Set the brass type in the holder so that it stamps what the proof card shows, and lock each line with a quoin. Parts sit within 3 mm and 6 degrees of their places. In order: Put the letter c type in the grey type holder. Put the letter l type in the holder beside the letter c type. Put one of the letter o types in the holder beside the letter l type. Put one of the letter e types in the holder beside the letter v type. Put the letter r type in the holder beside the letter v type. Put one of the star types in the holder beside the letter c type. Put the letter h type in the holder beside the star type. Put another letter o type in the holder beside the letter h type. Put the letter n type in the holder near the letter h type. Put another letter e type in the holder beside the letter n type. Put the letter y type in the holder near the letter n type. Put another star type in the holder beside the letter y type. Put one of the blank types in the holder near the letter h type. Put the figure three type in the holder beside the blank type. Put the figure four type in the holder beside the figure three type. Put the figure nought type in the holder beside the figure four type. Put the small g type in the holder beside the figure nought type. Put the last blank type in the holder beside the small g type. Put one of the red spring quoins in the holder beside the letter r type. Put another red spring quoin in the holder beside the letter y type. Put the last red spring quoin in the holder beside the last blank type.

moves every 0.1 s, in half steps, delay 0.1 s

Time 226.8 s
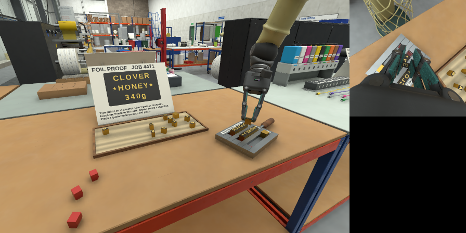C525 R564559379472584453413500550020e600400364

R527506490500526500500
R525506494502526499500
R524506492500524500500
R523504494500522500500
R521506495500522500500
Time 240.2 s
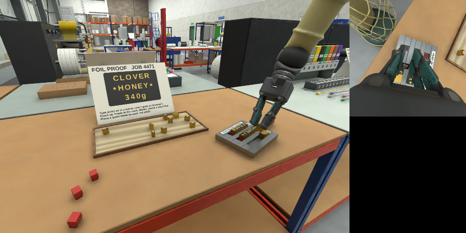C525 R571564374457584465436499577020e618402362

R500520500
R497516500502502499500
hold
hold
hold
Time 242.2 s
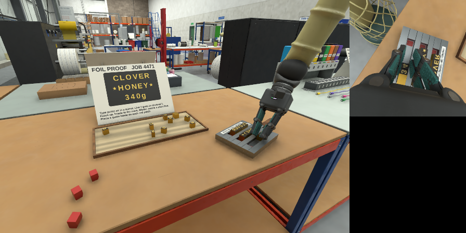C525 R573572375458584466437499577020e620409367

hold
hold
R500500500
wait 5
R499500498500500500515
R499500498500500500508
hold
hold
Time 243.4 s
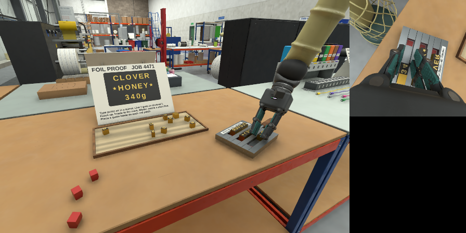C525 R573572375458584466437499577029e620409367

R499496498
R499490498
R499478498
R499464498
R500466497
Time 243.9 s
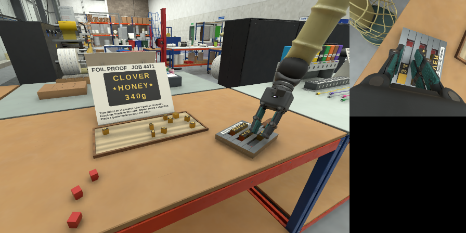C525 R573569375458584466437499577028e619405364

hold
hold
hold
hold
R477490502500496500500
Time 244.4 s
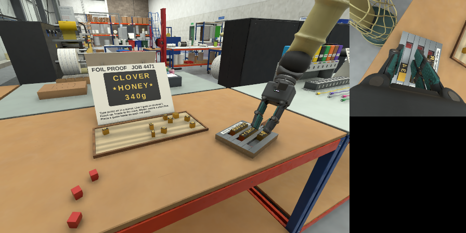C525 R573566374458584466437499577028e619403363

R455482506500494500500
R440482509500492500500
R431484511500490500500
R425484512500488500500
R419484514500486500500
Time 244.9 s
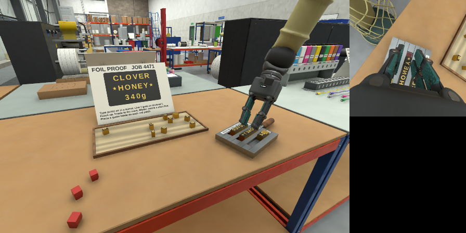C525 R559562377461584463431500573028e605401364

R412484515500486500500
R406486514501486502500
R405492515501486502500
R404496518500486500500
R403498516498486501500
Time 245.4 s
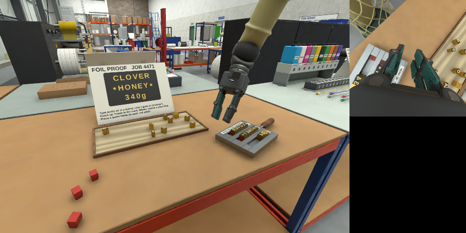C525 R534559381467584458422500562028e584401367

R405500515501486502500
R406502514501486502500
R408504513501486502500
R412508515501486502500
R417510516501486502500
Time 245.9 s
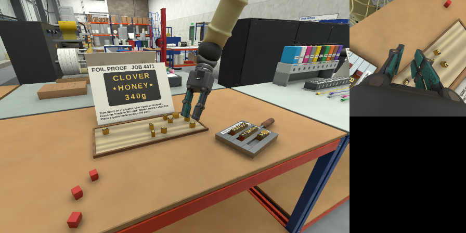C525 R510559384472584454414500551028e567406368

R426512514500488500500
R433514514498490501500
R439516512500492503500
R450516509501494502500
R471514504501496502500
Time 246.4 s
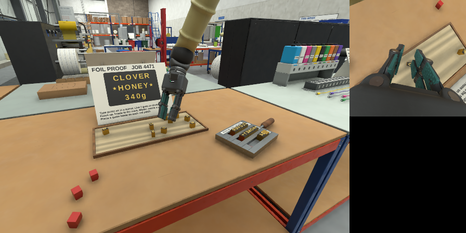C525 R489563388478584450409500541028e548415371

R490512500
R502508499
R502506499
R500504500
hold
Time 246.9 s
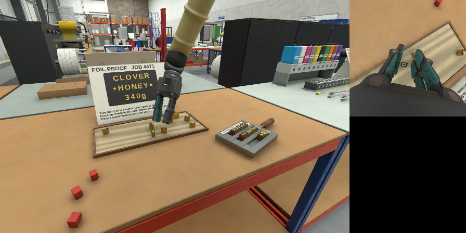C525 R487566389478584450408499540028e547417372

hold
hold
R502508499500494500500
R502518499500490500500
R502526499
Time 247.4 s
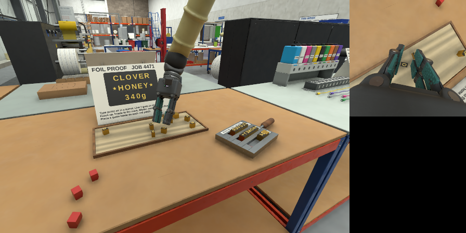C525 R487568389479584450407499537028e547418372

R502526499
R500524497
R499520498
R498512501502500499500
R500504500
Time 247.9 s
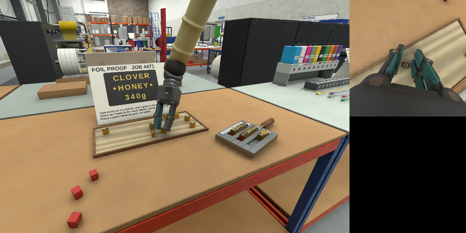C525 R487574389480584449407500535028e545423374

hold
hold
hold
hold
R499500498500500500488
hold
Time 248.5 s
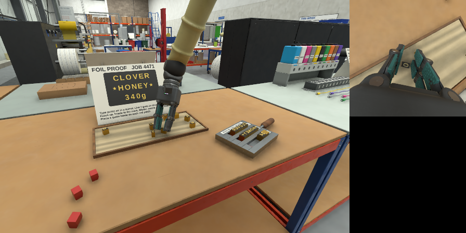C525 R487574389481584450407500536028e545423374

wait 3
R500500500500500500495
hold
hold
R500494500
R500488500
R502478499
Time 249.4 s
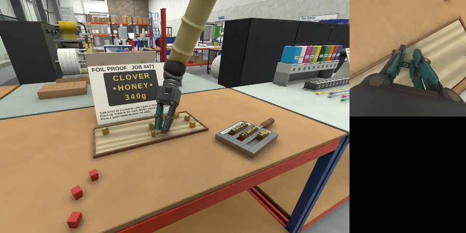C525 R487573389481584450407500536020e545422374

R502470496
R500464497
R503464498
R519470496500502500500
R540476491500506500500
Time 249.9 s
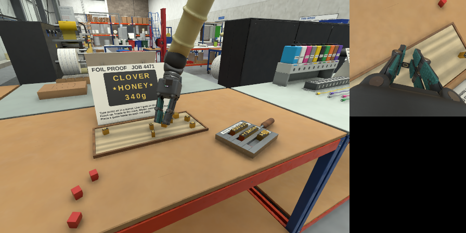C525 R488566388480584450407500536020e547417371

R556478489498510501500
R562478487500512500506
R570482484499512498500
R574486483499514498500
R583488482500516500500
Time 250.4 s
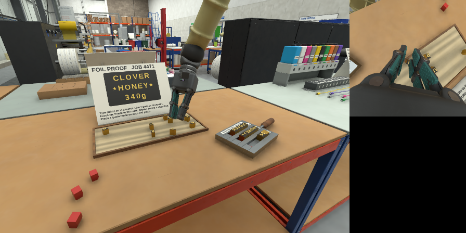C525 R503560385476584452410499544017e560408369

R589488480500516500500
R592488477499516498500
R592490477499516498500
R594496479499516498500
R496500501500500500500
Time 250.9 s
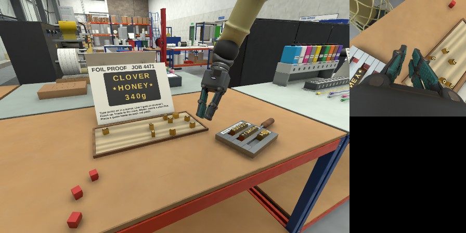C525 R529557379467584457419499559017e586400366

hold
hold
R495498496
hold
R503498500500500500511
